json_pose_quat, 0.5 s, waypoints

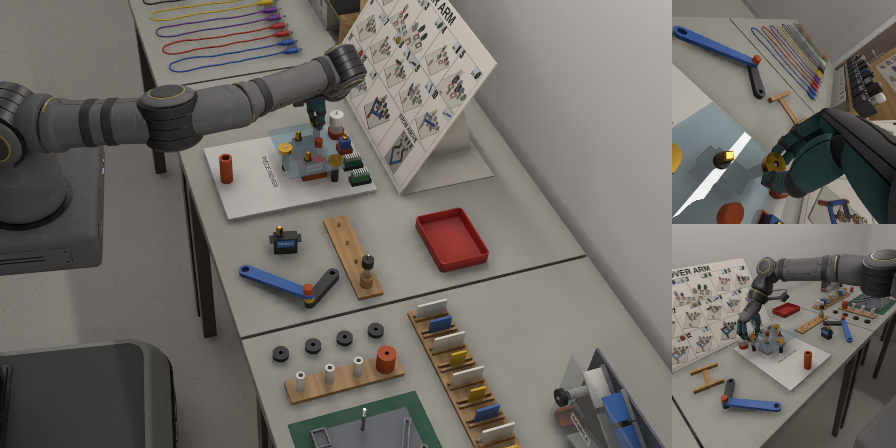R 574 171 67, 0 0 -100, -13 99 0, 18, tips 12 20 104, 18 52 106, 3 51 105. Camera 353 -1159 1134, 14 69 -71, 99 -16 4
{"arm": {"position": [0.574, 0.171, 0.067], "rotation": [0.002, -0.067, 0.998, 0.002], "gripper": 0.018, "thumb": [0.012, 0.020, 0.104], "index": [0.018, 0.052, 0.106], "middle": [0.003, 0.051, 0.105]}}

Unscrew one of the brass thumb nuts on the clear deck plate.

{"arm": {"rotation": [0.001, -0.066, 0.998, 0.001], "gripper": 0.019, "thumb": [0.012, 0.019, 0.104], "index": [0.017, 0.053, 0.106], "middle": [0.003, 0.052, 0.105]}}
